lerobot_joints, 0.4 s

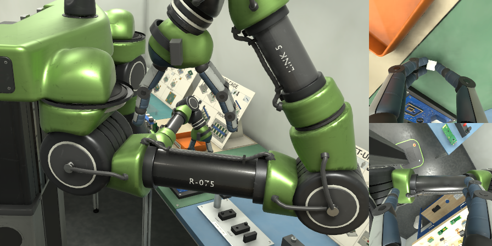R joints 16 85 132 -1 108 -8, 234 -246 1433, 11 8 -99, 98 -19 9, 126, tips 0 -74 146, 12 74 147, -12 74 147. L joints 64 23 84 41 -101 102, 378 656 867, 0 0 -100, 91 -42 0, 13, tips 0 17 146, 12 -13 147, -12 -13 147. Torso joints 619. Base. Camera 193 -786 1661, 7 91 -40, 100 -5 6
{"right_j1.pos": 16.2, "right_j2.pos": 84.7, "right_j3.pos": 132.0, "right_j4.pos": -1.4, "right_j5.pos": 108.5, "right_j6.pos": -8.3, "right_grip.pos": 100, "right_thumb_x.pos": 0.0, "right_thumb_y.pos": -73.7, "right_thumb_z.pos": 146.1, "right_index_x.pos": 11.5, "right_index_y.pos": 73.6, "right_index_z.pos": 146.7, "right_middle_x.pos": -11.5, "right_middle_y.pos": 73.6, "right_middle_z.pos": 146.7, "left_j1.pos": 63.6, "left_j2.pos": 22.9, "left_j3.pos": 83.7, "left_j4.pos": 41.2, "left_j5.pos": -101.4, "left_j6.pos": 102.0, "left_grip.pos": 10, "left_thumb_x.pos": 0.0, "left_thumb_y.pos": 17.2, "left_thumb_z.pos": 145.6, "left_index_x.pos": 11.5, "left_index_y.pos": -12.7, "left_index_z.pos": 146.9, "left_middle_x.pos": -11.5, "left_middle_y.pos": -13.3, "left_middle_z.pos": 146.9, "t1.pos": 618.5, "forward.pos": 0.0, "left.pos": 0.0, "turn_left.pos": 0.0}

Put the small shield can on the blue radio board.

{"right_j1.pos": 16.3, "right_j2.pos": 84.8, "right_j3.pos": 132.0, "right_j4.pos": -1.4, "right_j5.pos": 108.4, "right_j6.pos": -8.4, "right_grip.pos": 100, "right_thumb_x.pos": 0.0, "right_thumb_y.pos": -73.7, "right_thumb_z.pos": 146.1, "right_index_x.pos": 11.5, "right_index_y.pos": 73.6, "right_index_z.pos": 146.8, "right_middle_x.pos": -11.5, "right_middle_y.pos": 73.6, "right_middle_z.pos": 146.8, "left_j1.pos": 63.5, "left_j2.pos": 16.3, "left_j3.pos": 100.8, "left_j4.pos": 39.1, "left_j5.pos": -99.8, "left_j6.pos": 109.2, "left_grip.pos": 0, "left_thumb_x.pos": 0.0, "left_thumb_y.pos": 11.9, "left_thumb_z.pos": 143.6, "left_index_x.pos": 11.5, "left_index_y.pos": -8.2, "left_index_z.pos": 145.9, "left_middle_x.pos": -11.5, "left_middle_y.pos": -8.9, "left_middle_z.pos": 145.8, "t1.pos": 618.5, "forward.pos": 0.0, "left.pos": 0.0, "turn_left.pos": 0.0}
